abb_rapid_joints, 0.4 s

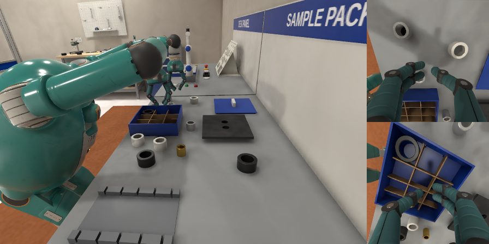R joints 129 36 -76 97 104 -91 76, 436 48 954, 3 -1 -100, 97 23 2, 17, tips 0 -18 145, 12 17 147, -12 17 147. L joints 115 75 -72 94 -78 96 28, 541 262 953, 0 0 -100, 95 -31 0, 12, tips 0 15 145, 12 -14 146, -12 -14 146. Torso joints 380. Base. Camera 412 -782 1247, 13 89 -43, 98 -17 -5
T_ROB_R: MoveAbsJ [129.4,36.4,-75.9,97.0,104.4,-91.3,75.8], vmax, fine, tool0;
T_ROB_R: g_MoveTo 17.3;
T_ROB_R: Set_thumb [0.0,-17.6,145.2];
T_ROB_R: Set_index [11.5,16.9,146.5];
T_ROB_R: Set_middle [-11.5,16.8,146.9];
T_ROB_L: MoveAbsJ [115.0,75.4,-72.4,94.2,-77.9,95.8,27.9], vmax, fine, tool0;
T_ROB_L: g_MoveTo 11.8;
T_ROB_L: Set_thumb [0.0,15.0,145.1];
T_ROB_L: Set_index [11.5,-13.8,146.3];
T_ROB_L: Set_middle [-11.5,-14.0,146.3];
Set_torso [380.3];
Set_base [0.0,0.0,0.0];

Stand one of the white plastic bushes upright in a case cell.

T_ROB_R: MoveAbsJ [122.8,49.8,-72.8,97.6,102.1,-95.1,24.0], vmax, fine, tool0;
T_ROB_R: g_MoveTo 17.2;
T_ROB_R: Set_thumb [0.0,-17.5,145.2];
T_ROB_R: Set_index [11.5,17.3,147.2];
T_ROB_R: Set_middle [-11.5,16.6,147.0];
T_ROB_L: MoveAbsJ [115.9,71.5,-71.1,104.9,-76.7,94.8,37.3], vmax, fine, tool0;
T_ROB_L: Set_thumb [0.0,14.4,145.5];
T_ROB_L: Set_index [11.5,-13.9,146.2];
T_ROB_L: Set_middle [-11.5,-14.1,146.2];
Set_base [-0.1,0.1,0.0];
